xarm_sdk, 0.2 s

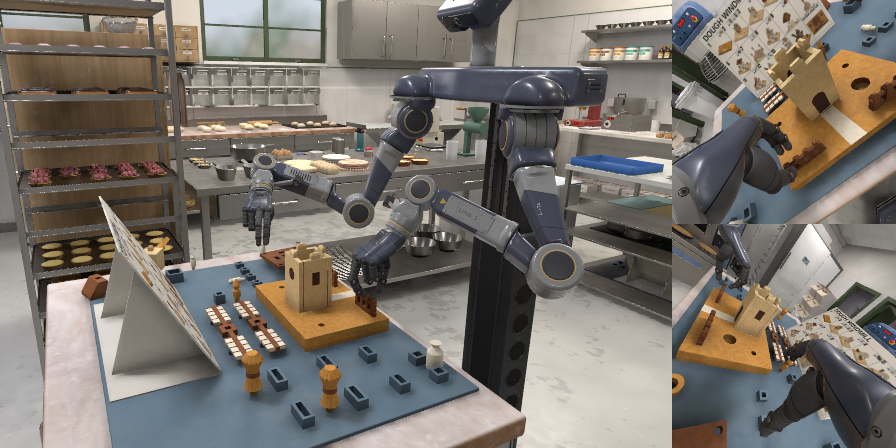R 521 -234 1022, 13 28 -95, 40 86 31, 96, tips 15 -12 123, 23 106 124, 6 106 125, -10 40 66, -21 39 60. L 403 108 997, -2 1 -100, -99 10 2, 25, tips 15 -26 124, 24 -65 125, 6 -67 125, -10 -41 58, -22 -41 53. Base. Camera 954 981 1448, -45 -85 -28, -88 47 1
right.set_servo_cartesian([520.8, -233.6, 1021.6, 161.8, 0.1, 154.8])
right.set_gripper_position(850)
right.move_thumb(15.1, -12.3, 123.0)
right.move_index(23.3, 105.6, 124.3)
right.move_middle(5.9, 106.2, 125.3)
right.move_ring(-9.8, 40.4, 66.1)
right.move_little(-21.5, 38.6, 60.3)
left.set_servo_cartesian([403.0, 108.1, 996.7, 179.0, 0.4, -95.9])
left.set_gripper_position(219)
left.move_thumb(14.8, -26.4, 124.3)
left.move_index(23.7, -65.5, 125.1)
left.move_middle(6.1, -66.6, 125.3)
left.move_ring(-9.8, -41.4, 57.8)
left.move_little(-21.9, -40.6, 52.6)
base.move(0.0, 0.0, 0.0)

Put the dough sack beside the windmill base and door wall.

right.set_servo_cartesian([520.4, -232.6, 1022.3, 161.9, 0.1, 154.9])
right.move_thumb(14.9, -11.9, 123.1)
right.move_index(23.1, 105.6, 124.2)
right.move_ring(-9.9, 40.6, 66.1)
right.move_little(-21.3, 38.6, 60.1)
left.set_servo_cartesian([395.8, 150.4, 997.3, 180.0, 3.7, -104.4])
left.set_gripper_position(470)
left.move_thumb(14.8, -11.8, 124.2)
left.move_index(23.7, -80.4, 125.1)
left.move_middle(6.1, -80.7, 125.3)
left.move_ring(-9.9, -40.6, 62.4)
left.move_little(-20.9, -39.6, 57.6)
base.move(-0.1, -0.1, 0.0)
